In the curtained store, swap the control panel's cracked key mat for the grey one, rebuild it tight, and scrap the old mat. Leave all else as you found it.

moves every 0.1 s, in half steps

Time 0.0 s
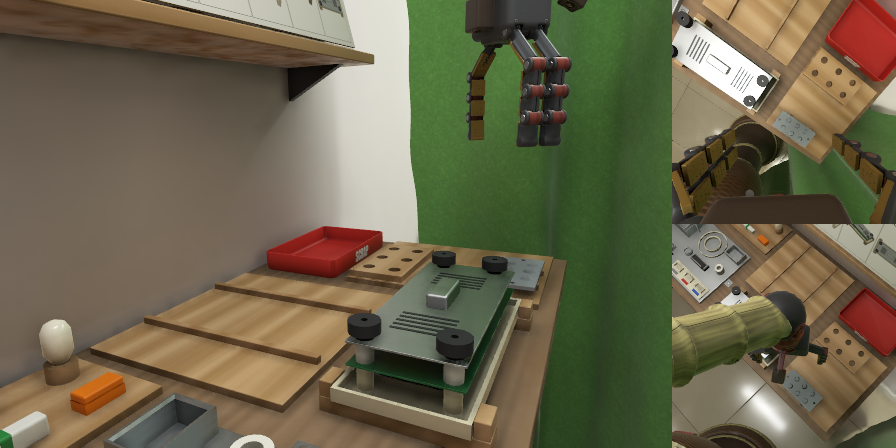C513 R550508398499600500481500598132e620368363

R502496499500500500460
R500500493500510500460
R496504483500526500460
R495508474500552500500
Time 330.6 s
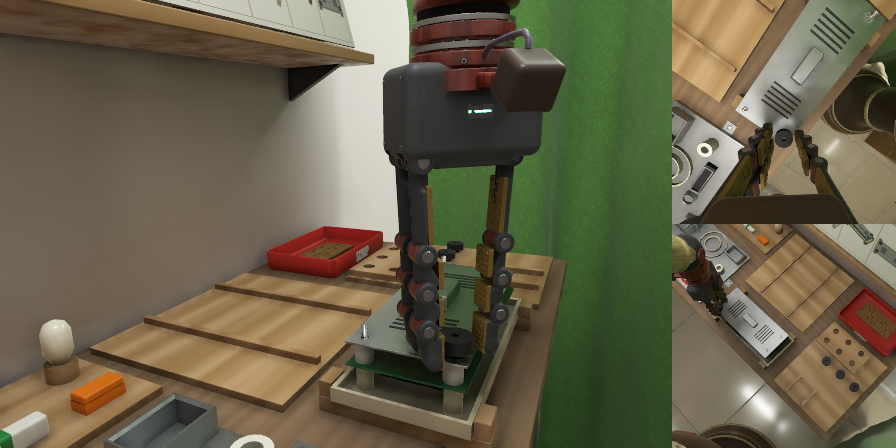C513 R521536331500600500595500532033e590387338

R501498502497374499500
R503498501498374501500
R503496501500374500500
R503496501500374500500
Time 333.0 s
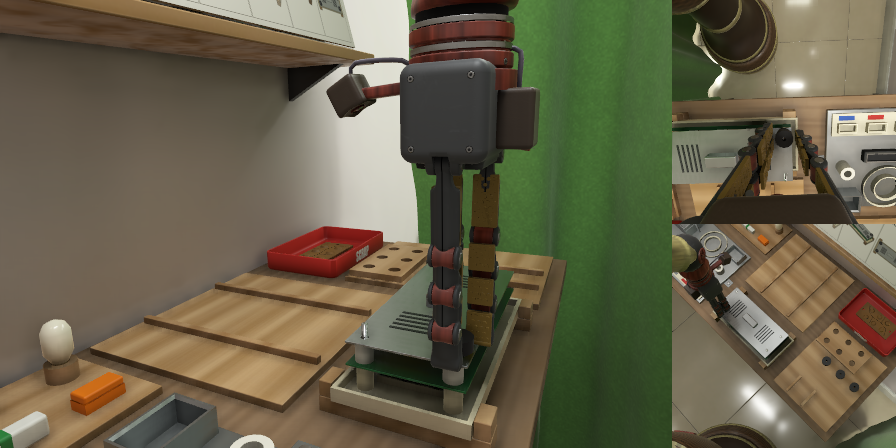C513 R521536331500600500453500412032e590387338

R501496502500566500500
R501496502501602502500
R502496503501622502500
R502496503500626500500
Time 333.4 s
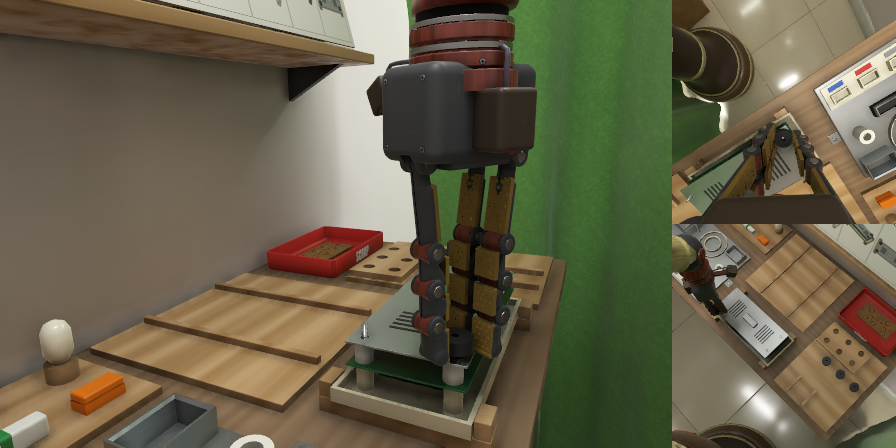C513 R521536331500600500410500456024e590387338

R504496502500626500500
R504496502502626499500
R503496501502626499500
R503496501500628500500
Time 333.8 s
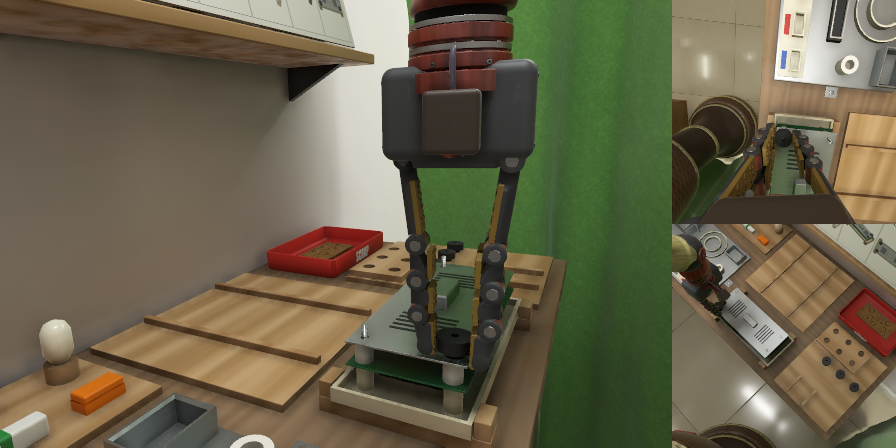C513 R521536331500600500410500543024e590387338

R503496501500628500500
R503496501500628500500
R501496502502626499500
R501496502502626499500
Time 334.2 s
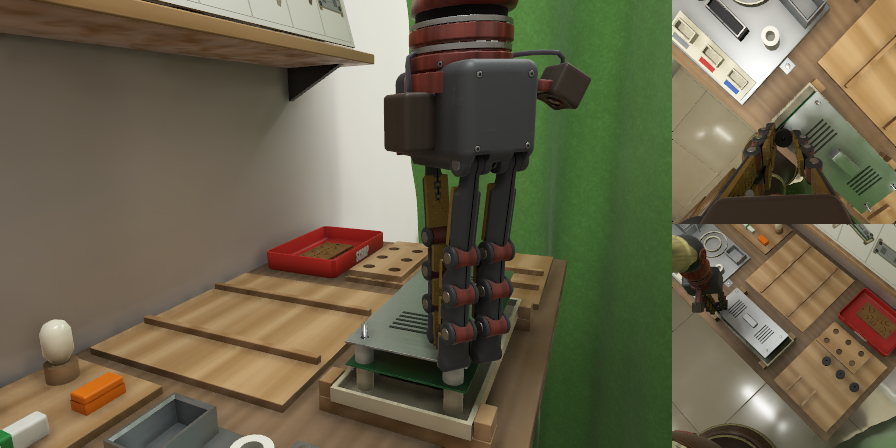C513 R521536331500600500478500597024e590387338

R501496502501626502500
R501496502501628502500
R501496502501628502500
R501496502500626500500
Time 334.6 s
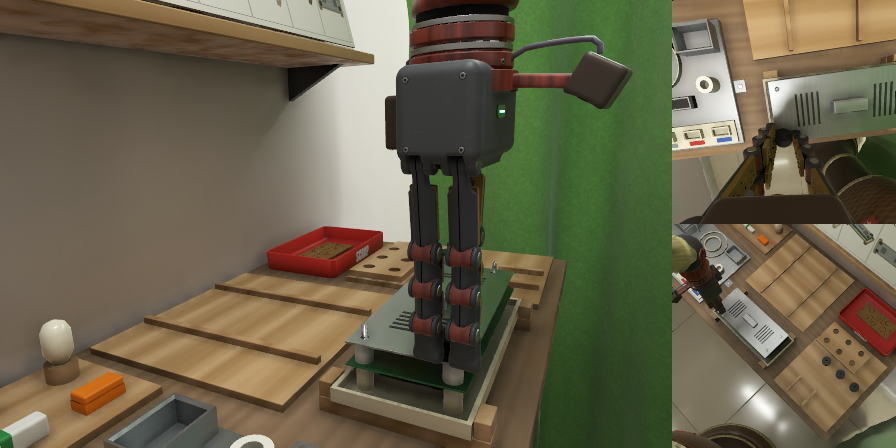C513 R521536331500600500562500578024e590387338

R501496502501626502500
R501496502503626501500
R499496503503626501500
R499496503500626500500
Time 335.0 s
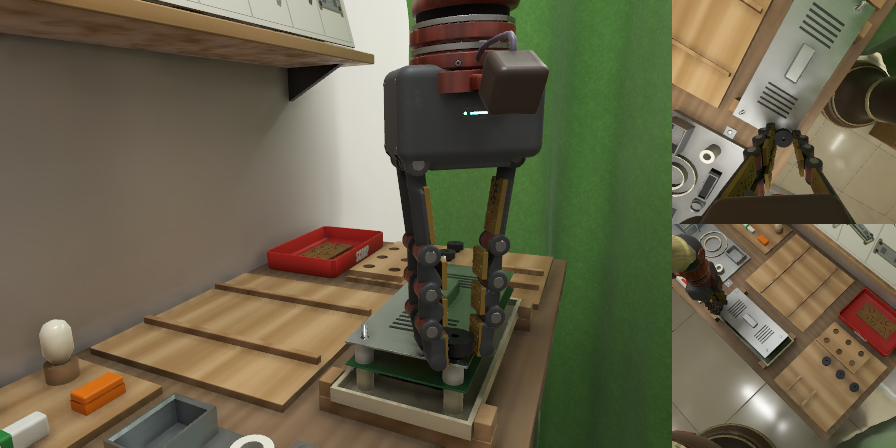C513 R521536331500600500600500500024e590387338

R499496503501628502500
R500496504501622502500
R500496504501594502500
R502496503500564500500
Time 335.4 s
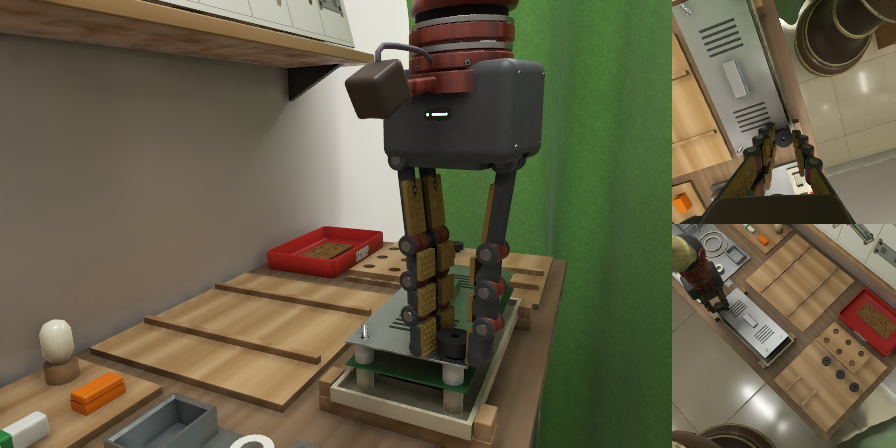C513 R521536331500600500569500427024e590387338

R502496503500546500500
R502496503501542502500
R502496503501540502500
R502496503500538500500
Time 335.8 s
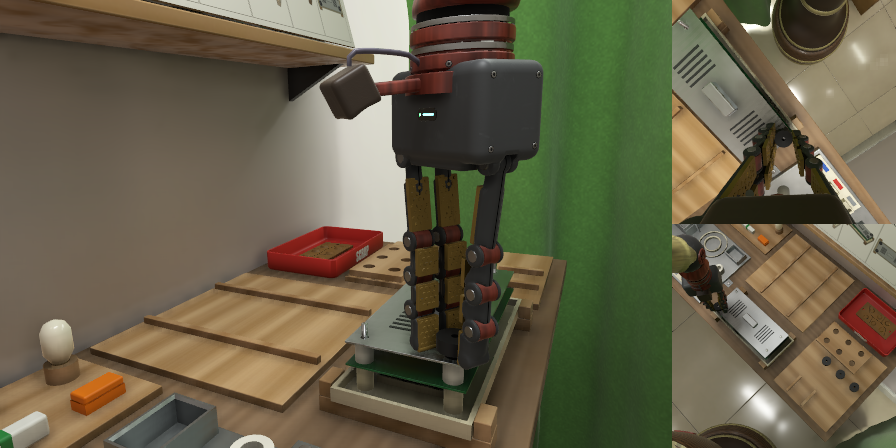C513 R521536331500600500543500410024e590387338

R502496503500524500500
R502496503500510500500
hold
hold
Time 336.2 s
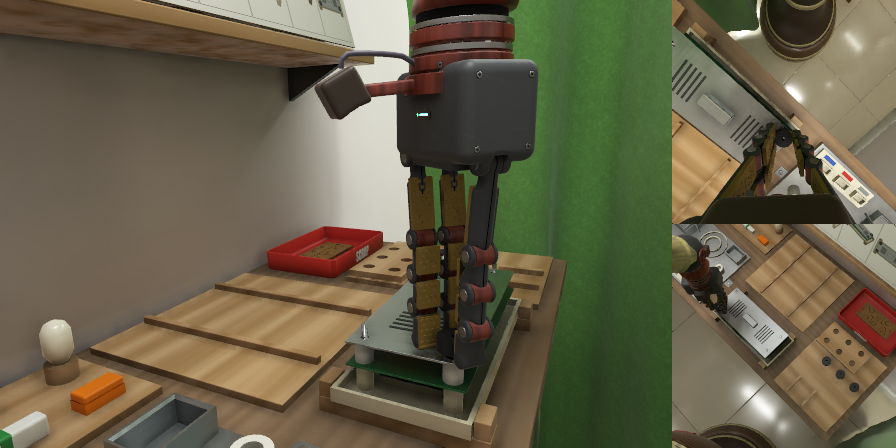C513 R521536331500600500532500405024e590387338

R502496503502498499508
R502496503502494499500
R502496503500486500500
R502496503500470500500
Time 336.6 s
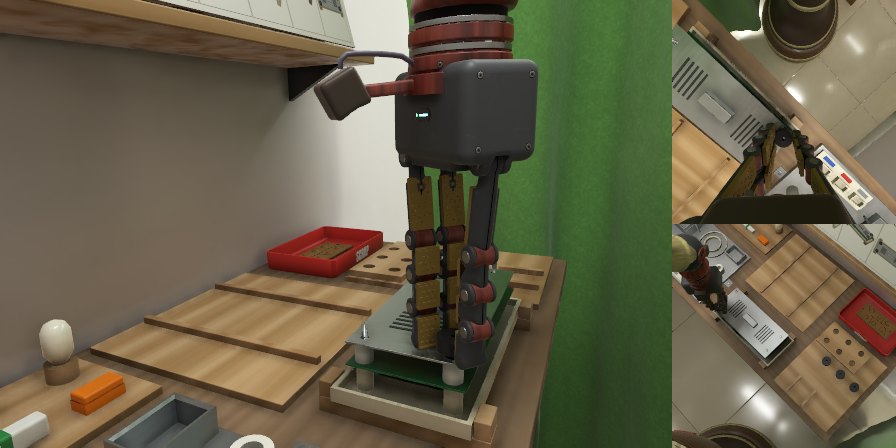C513 R521536331500600500536500407024e590387338

R502496503500434500500
R501496502500396500500
R501496502498376501500
R503496501497374499500
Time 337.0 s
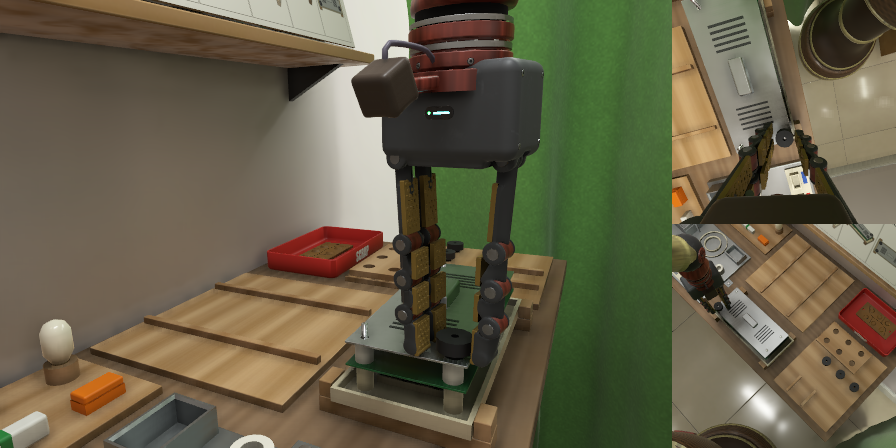C513 R521536331500600500584500446032e590387338

R504498502499374498500
R501498502500374500500
R501498502500374500500
R503496501497374499500
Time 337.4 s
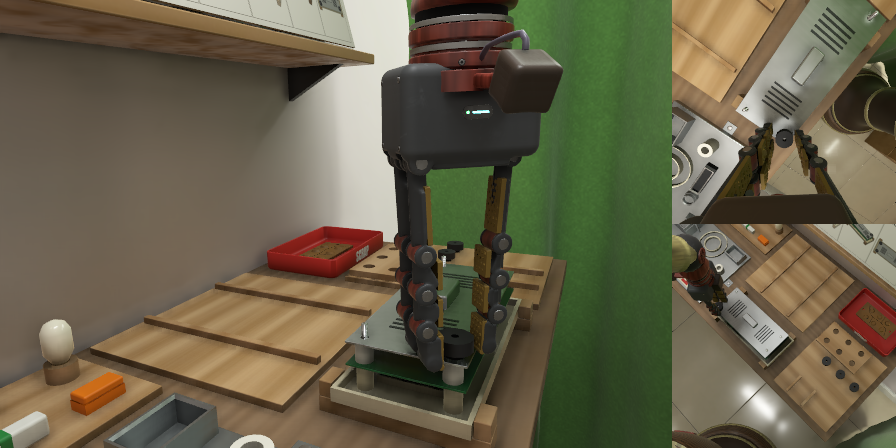C513 R521536331500600500595500531032e590387338

R503496501499372498500
R501496502500372500500
R501498502498374501500
R503498501497374499500
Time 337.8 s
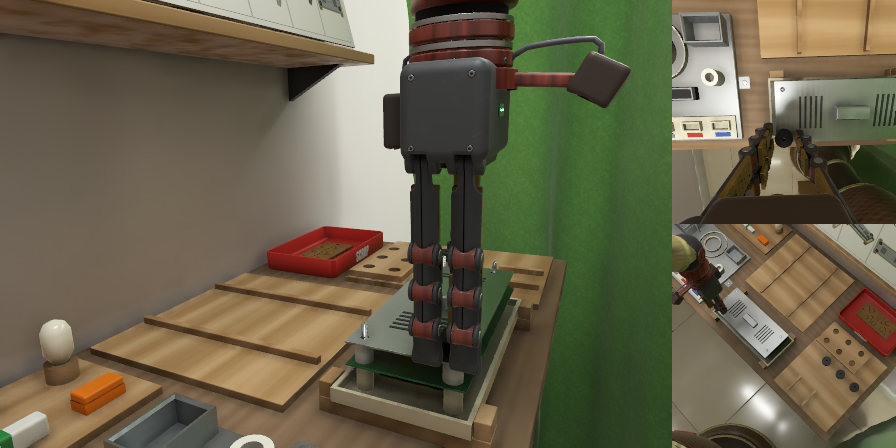C513 R521536331500600500534500594032e590387338

R503498501499374498500
R501496502500374500500
R501496502500374500500
R501496502498372501500
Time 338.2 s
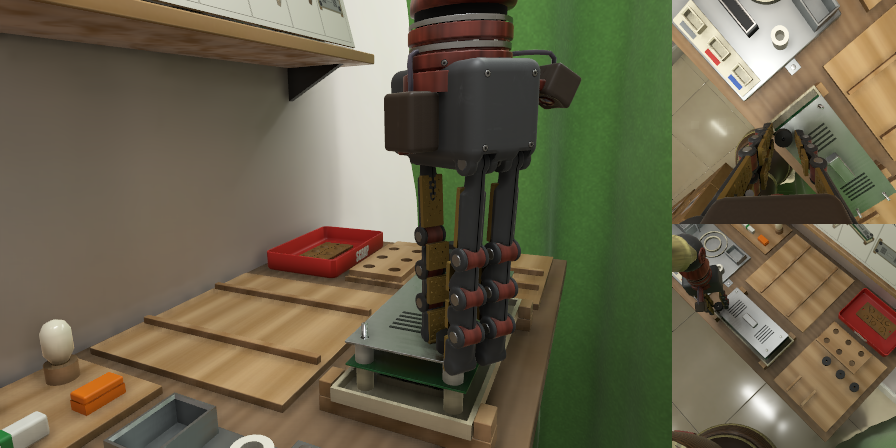C513 R521536331500600500448500585032e590387338

R503498501498372501500
R503498501500374500500
R503498501500374500500
R501496502499374498500
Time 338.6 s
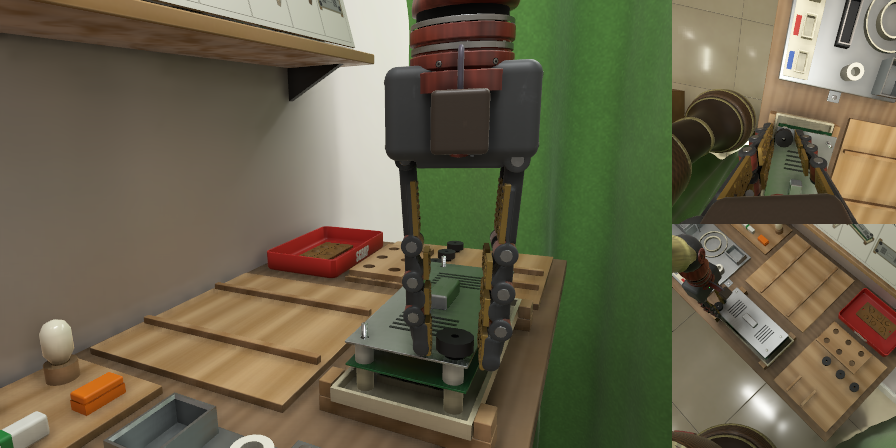C513 R521536331500600500401500512032e590387338

R501496502499374498500
R501496502498374501500
R503498501498374501500
R504498502498382501500
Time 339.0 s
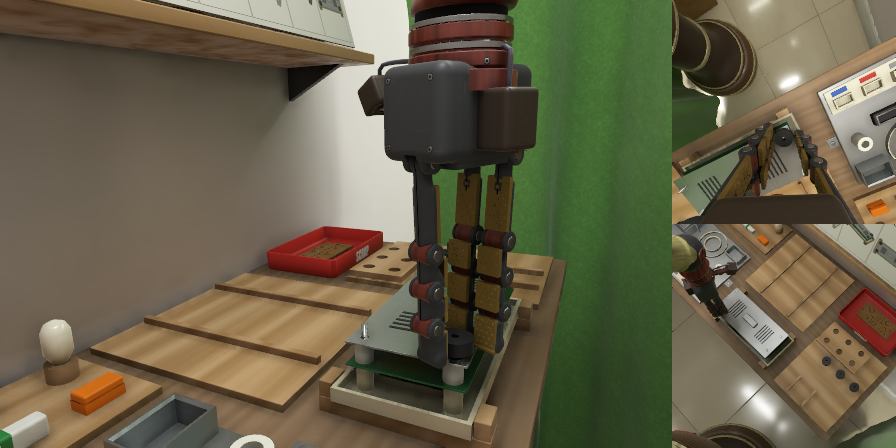C513 R521536331500600500428500430032e590387338

R501496502500422500500
R501496502500468500500
hold
hold
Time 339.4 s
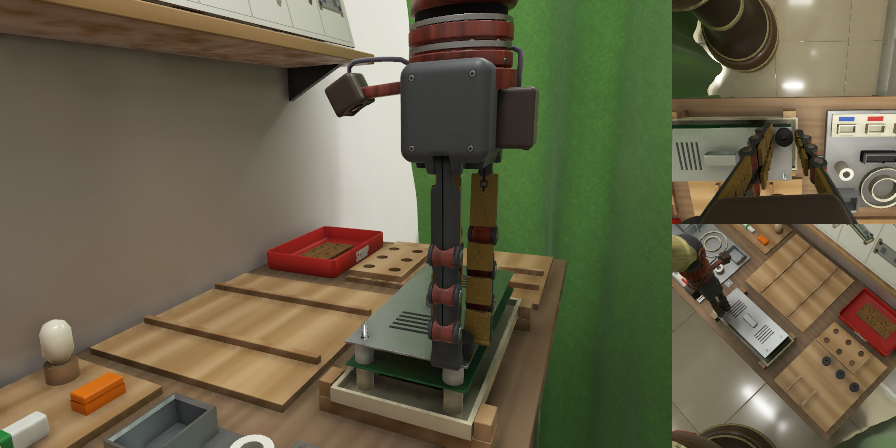C513 R521536331500600500457500410032e590387338

R503496501500502500481
R503496501500504500500
R501498502500514500500
R501498502500528500500
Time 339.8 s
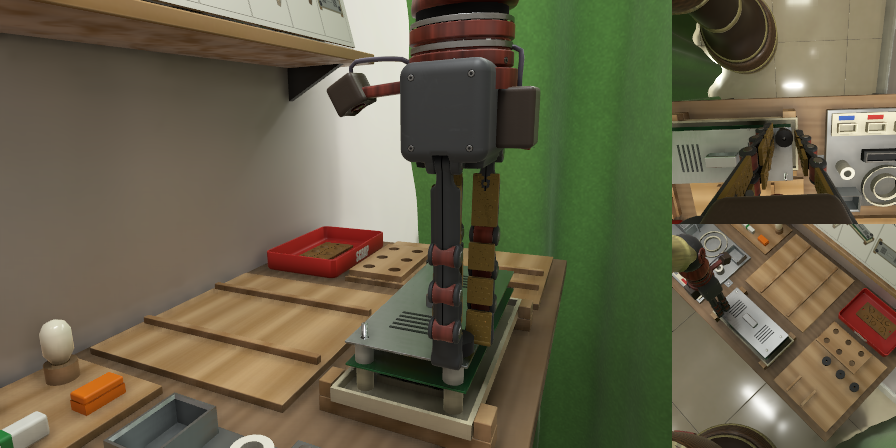C513 R521536331500600500453500412029e590387338

R501498502500562500500
R504496502500596500500
R504496502501616502500
R503496501501618502500
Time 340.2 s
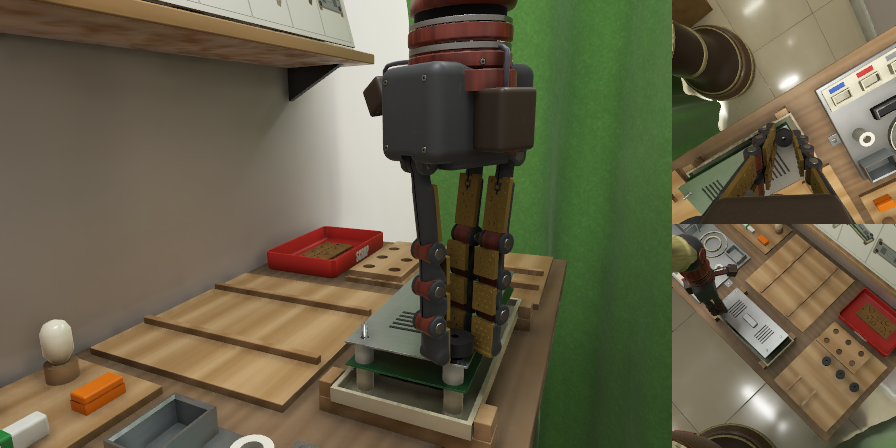C513 R521536331500600500412500453024e590387338

R503496501500618500500
R501496502500618500500
R501496502500620500500
R501496502500620500500
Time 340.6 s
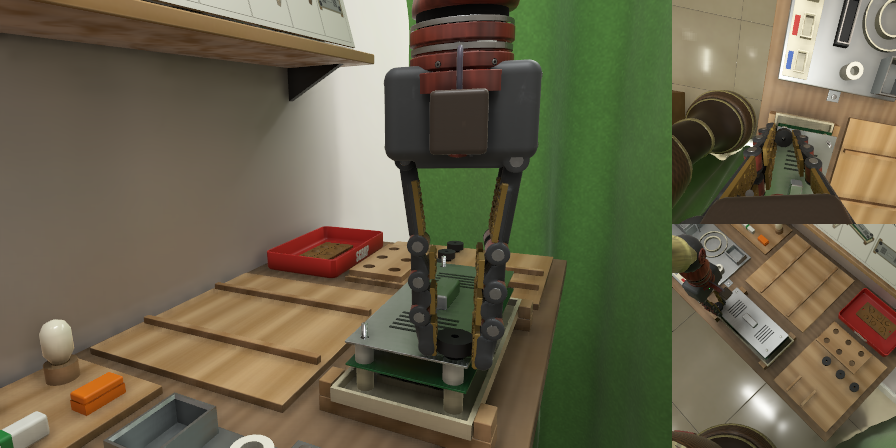C513 R521536331500600500406500535024e590387338

R501496502502618499500
R501496502502618499500
R501496502500618500500
R501496502501618502500
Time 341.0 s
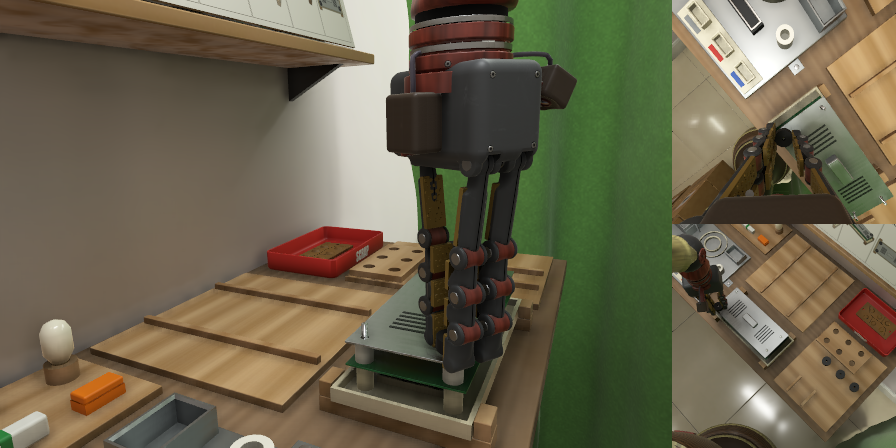C513 R521536331500600500463500593024e590387338

R501496502501618502500
R501496502503620501500
R501496502503620501500
R501496502503614501500
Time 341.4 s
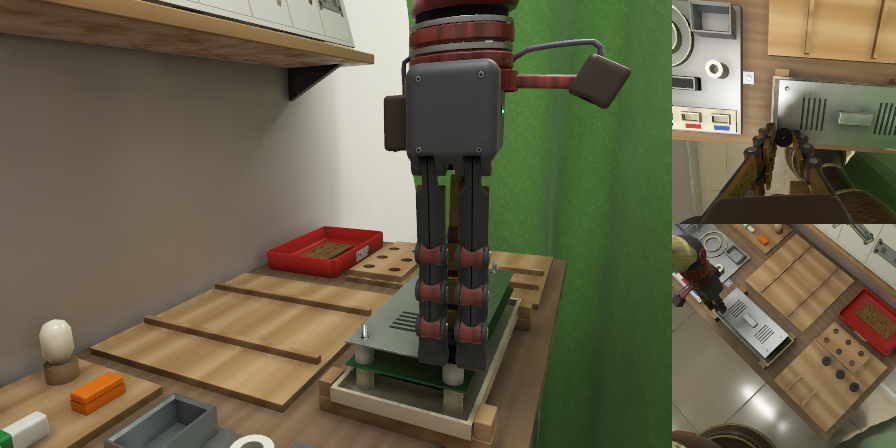C513 R521536331500600500545500589023e590387338

R501496502503594501500
R499496503503570501500
R499496503502544499500
R499496503500528500500
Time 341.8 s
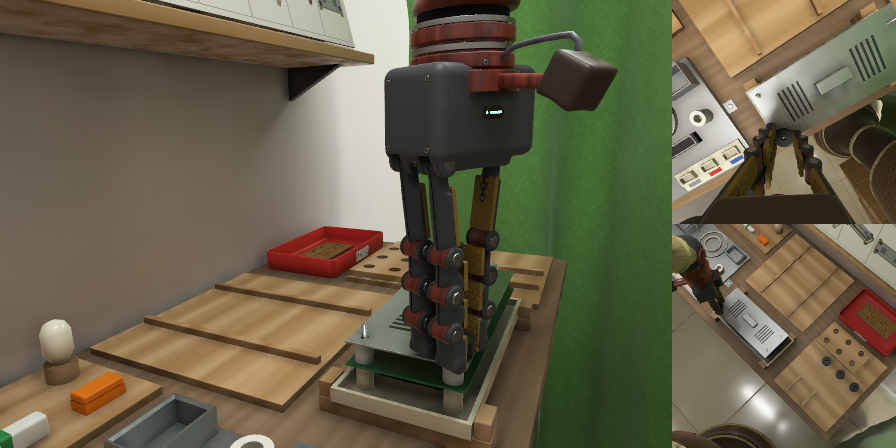C513 R521536331500600500584500554023e590387338

R499496503500520500500
R499496503500520500500
R499496503500520500500
R499496503502520499500
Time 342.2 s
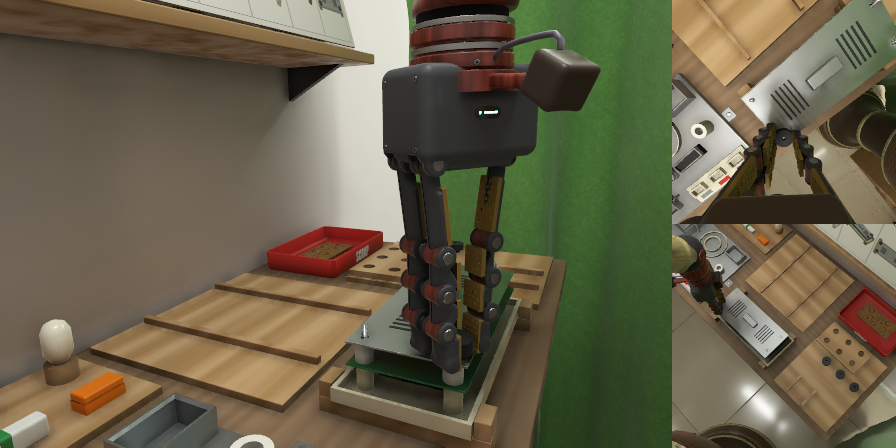C513 R521536331500600500591500542023e590387338

R500496504502518499500
R500496504500518500500
R501496502500500500500
hold
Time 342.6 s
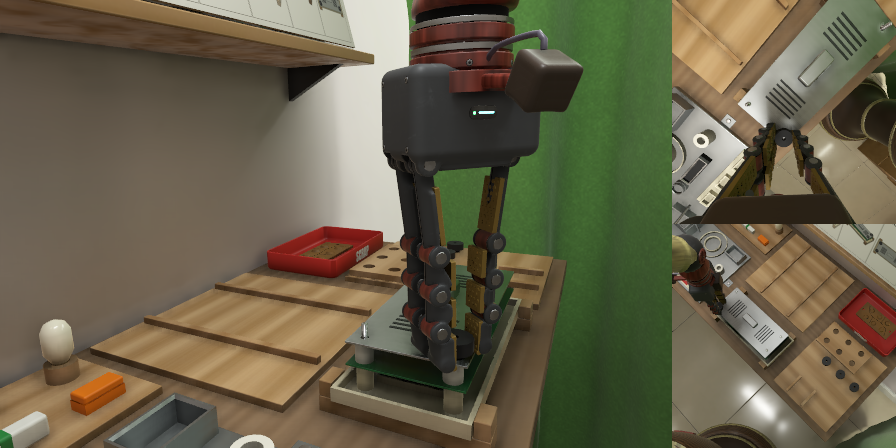C513 R521536331500600500594500533023e590387338

hold
hold
hold
R501496502500500500514
R501496502500516500500
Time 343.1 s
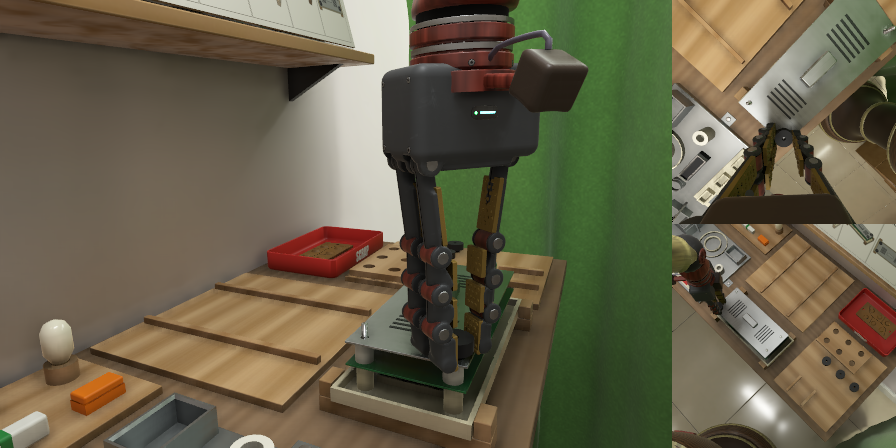C513 R521536331500600500594500534023e590387338

R501496502500528500500
R501496502500524500500
hold
R504498502
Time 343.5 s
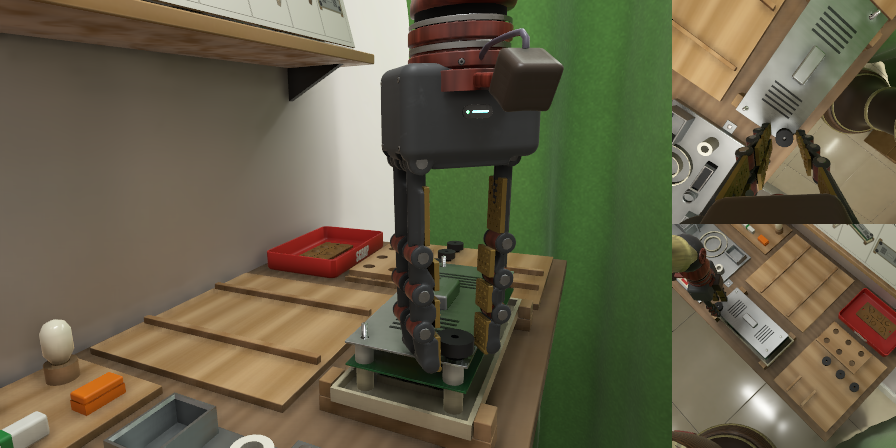C513 R521536331500600500598500521038e590387338

hold
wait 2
R503482501
R502468503
R504456517
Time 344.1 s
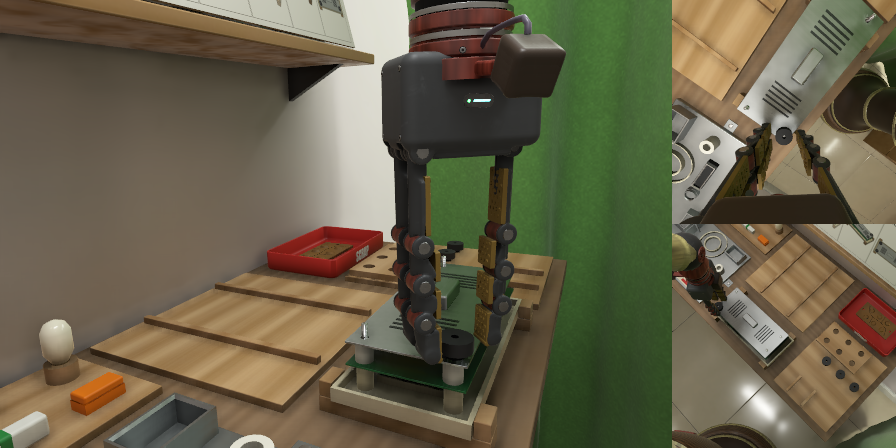C513 R521533331500600500598500522038e591386338

R508456538500496500500
R511466569500492500500
R514480598500488500500
R519492614499482498500
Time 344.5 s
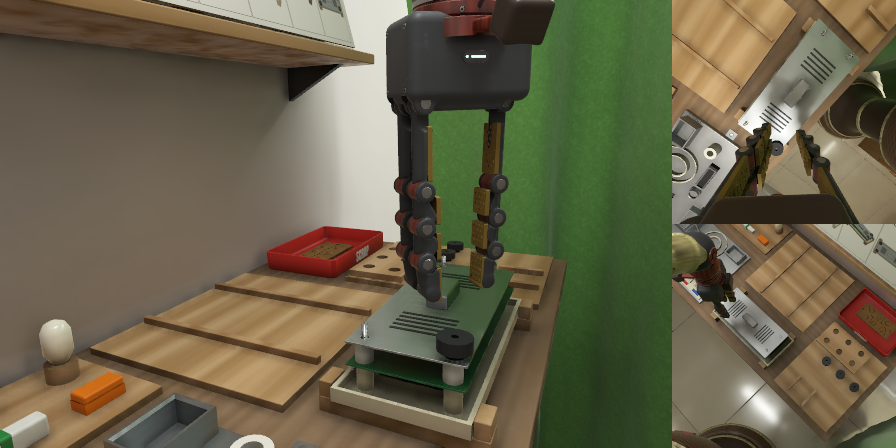C513 R523527344500600499596500526038e596382344

R517496618500476500500
R518496617502470499500
R518498617502466499500
R518496617503462501500
